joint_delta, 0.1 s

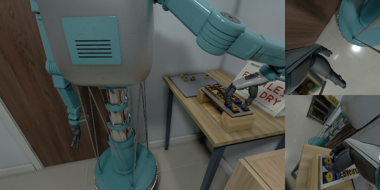R joints -62 21 69 78 90 -106 -145, -133 -533 917, 1 0 -100, 32 95 0, 32, tips 15 23 124, 21 71 125, 4 71 125. L joints -9 4 -9 22 -6 -31 28, -74 279 542, -82 -3 -57, -54 -29 79, 96, tips 15 12 123, 21 -106 124, 4 -106 125. Torso joints 419. Base. Camera -648 -204 1268, 85 8 -52, 8 -100 -3

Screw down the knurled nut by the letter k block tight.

R488523465522465492423501t500500500i500500500m500500499 Lt500500500 B500500500
